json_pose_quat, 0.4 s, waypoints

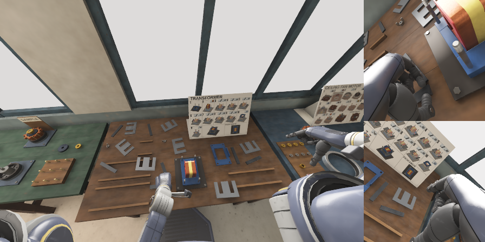R 284 -485 1119, 0 0 -100, 100 8 0, 72, tips 15 -12 123, 15 105 124, 6 43 74, -10 40 66, -21 39 60. L 283 45 814, 0 0 -100, -100 -4 0, 6, tips 18 -31 107, 18 -60 108, 7 -44 63, -10 -43 56, -22 -41 51. Base. Camera 108 -10 1540, 65 -7 -76, -10 -99 0
{"right": {"position": [0.284, -0.485, 1.119], "rotation": [0.001, 0.678, 0.735, 0.002], "gripper": 0.072, "thumb": [0.015, -0.012, 0.123], "index": [0.015, 0.105, 0.124], "middle": [0.006, 0.043, 0.074], "ring": [-0.010, 0.040, 0.066], "little": [-0.021, 0.039, 0.060]}, "left": {"position": [0.283, 0.045, 0.814], "rotation": [0.000, 0.720, -0.694, -0.001], "gripper": 0.006, "thumb": [0.018, -0.031, 0.107], "index": [0.018, -0.060, 0.108], "middle": [0.007, -0.044, 0.063], "ring": [-0.010, -0.043, 0.056], "little": [-0.022, -0.041, 0.051]}, "base": [0.000, 0.000, 0.000]}

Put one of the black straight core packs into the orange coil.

{"right": {"position": [0.284, -0.485, 1.118], "rotation": [0.001, 0.681, 0.732, 0.002], "gripper": 0.071, "middle": [0.006, 0.043, 0.075]}, "left": {"position": [0.282, 0.046, 0.804], "rotation": [0.000, 0.688, -0.725, -0.001], "gripper": 0.000, "thumb": [0.019, -0.046, 0.099], "index": [0.021, -0.046, 0.101], "middle": [0.007, -0.045, 0.062], "ring": [-0.011, -0.043, 0.056], "little": [-0.021, -0.041, 0.051]}}
